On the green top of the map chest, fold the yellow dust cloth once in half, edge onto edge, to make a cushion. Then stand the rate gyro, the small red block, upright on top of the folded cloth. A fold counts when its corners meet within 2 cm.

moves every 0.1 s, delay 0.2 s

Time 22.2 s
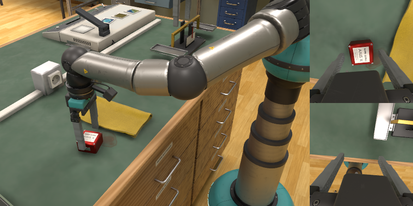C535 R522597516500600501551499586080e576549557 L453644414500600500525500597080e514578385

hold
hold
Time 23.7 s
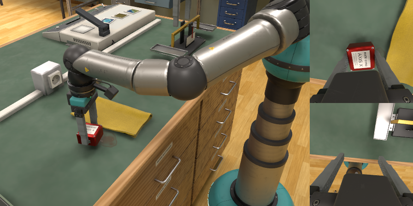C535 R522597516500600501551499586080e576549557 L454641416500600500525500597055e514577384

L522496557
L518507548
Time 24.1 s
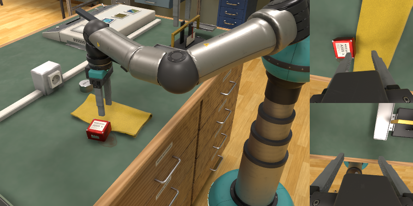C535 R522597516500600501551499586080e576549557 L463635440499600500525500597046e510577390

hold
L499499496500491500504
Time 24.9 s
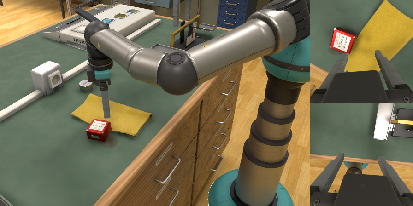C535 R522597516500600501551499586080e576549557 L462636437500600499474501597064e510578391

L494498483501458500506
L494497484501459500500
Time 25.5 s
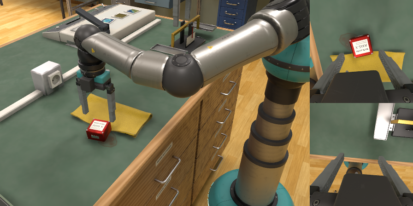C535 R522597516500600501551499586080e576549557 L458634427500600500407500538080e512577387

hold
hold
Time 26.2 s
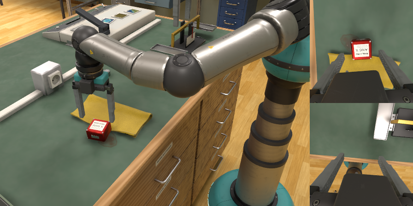C535 R523597516500600501551499586080e576549557 L457636425500600500403500526080e513577386

L500520500
L500517500
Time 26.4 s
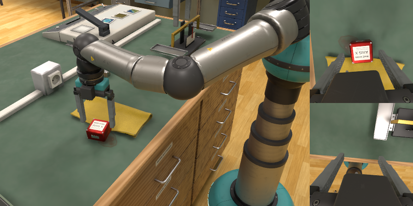C535 R522597516500600501551499586080e576549557 L457641426500600500404500528080e513579387

L500510500
hold
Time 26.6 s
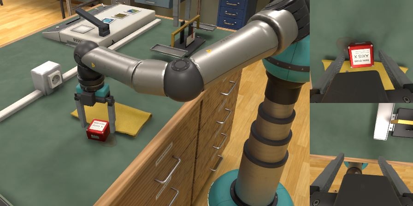C535 R522597516500600501551499586080e576549557 L457645426500600500404500528080e513581387

hold
L500500500500500501466
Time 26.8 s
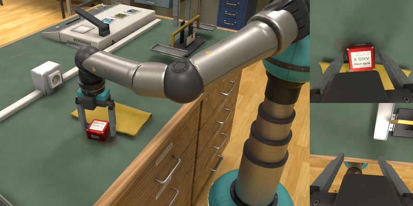C535 R522597516500600501551499586080e576549557 L457648426500600500404500528080e513581387

hold
hold
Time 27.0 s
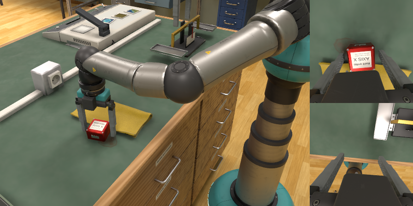C535 R522597516500600501551499586080e576549557 L457648426500600500404500528080e513581387

hold
hold
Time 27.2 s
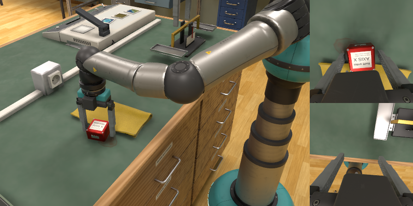C535 R522597516500600501551499586080e576549557 L457648426499600500404499528071e513581387

hold
hold
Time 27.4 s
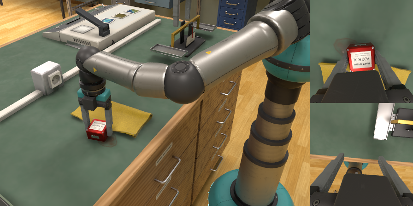C535 R522597516500600501551499586080e576549557 L457648426499600500404499528056e513581387

hold
L500489501
L501478504
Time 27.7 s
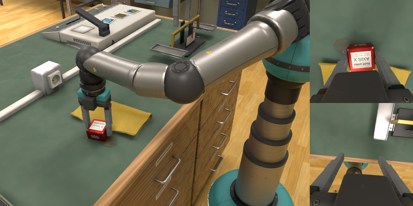C535 R522597516500600501551499586080e576549557 L457648426499600500404499528055e513581387

L505471516498500500500
L510472529496500500500
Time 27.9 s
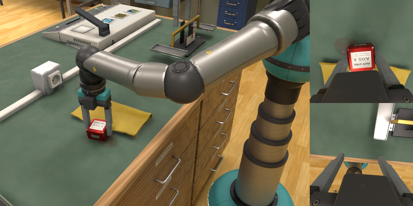C535 R522597516500600501551499586080e576549557 L457646426499600500404499529055e513581387

L512483540495500501500
L514498543495500502500
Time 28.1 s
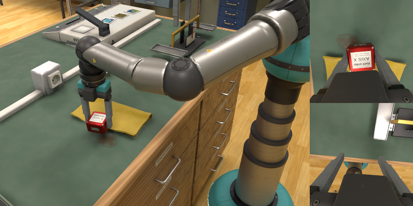C535 R522597516500600501551499586080e576549557 L458640429499600499404500529055e512579388

L512510536496500501500
L508517524e495507517
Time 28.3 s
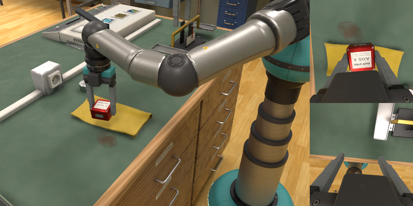C535 R522597516500600501551499586080e576549557 L461636437498600495404500529055e510580392

L504520512
L501518505500500501500
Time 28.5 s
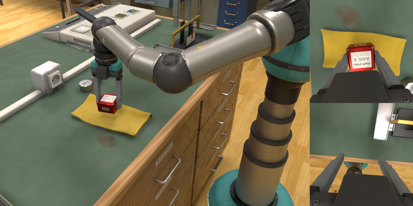C535 R522597516500600501551499586080e576549557 L464638446497600491404500529055e508582398

L501511501
L500503500500500500500
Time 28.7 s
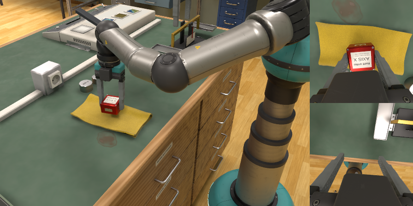C535 R522597516500600501551499586080e576549557 L465642448497600491404500529055e508583400

L500500500
hold
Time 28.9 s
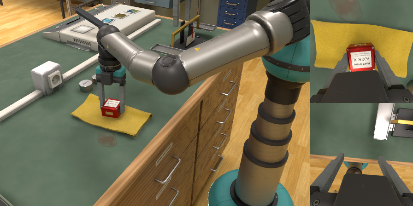C535 R522597516500600501551499586080e576549557 L465645449496600491404499529055e508584400

hold
L500502500
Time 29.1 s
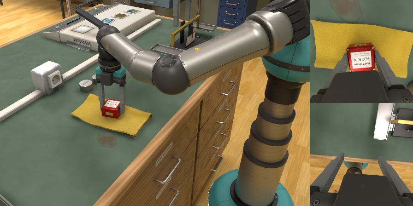C535 R522597516500600501551499586080e576549557 L465645449497600491404500529055e508584400

L500504500
L500505500
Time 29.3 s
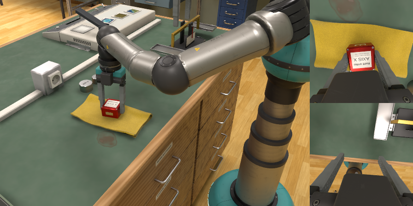C535 R522597516500600501551499586080e576549557 L465645449497600491404500529055e508584400

L500506500
L500499500
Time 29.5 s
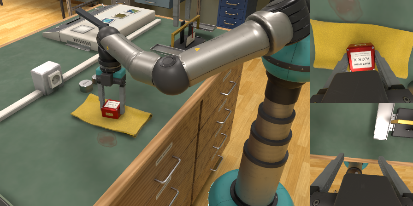C535 R522597516500600501551499586080e576549557 L465646449497600491404500529055e508585400

hold
hold
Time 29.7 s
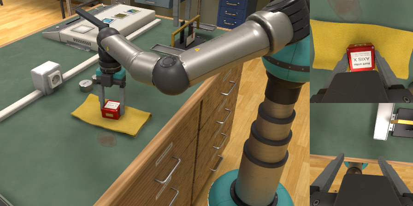C535 R523597516500600501551499586080e576549557 L465647449497600491404499529055e508585401

hold
hold
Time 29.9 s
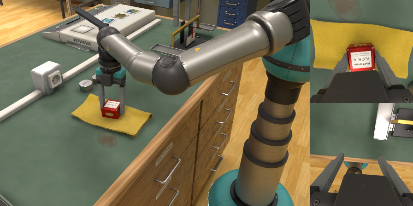C535 R522597516500600501551499586080e576549557 L465646449497600491404500529055e508585400

hold
L500501500500500500521
hold
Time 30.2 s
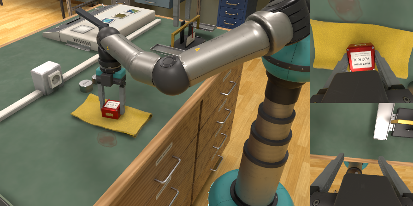C535 R522597516500600501551499586080e576549557 L465646449497600491404500529055e508585400

hold
hold
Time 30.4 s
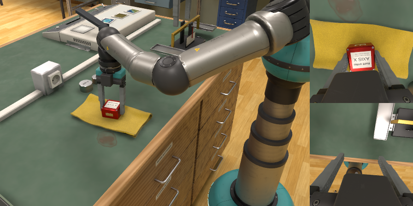C535 R522597516500600501551499586080e576549557 L465646449497600491404500529060e508585400

L500498500
L500489500
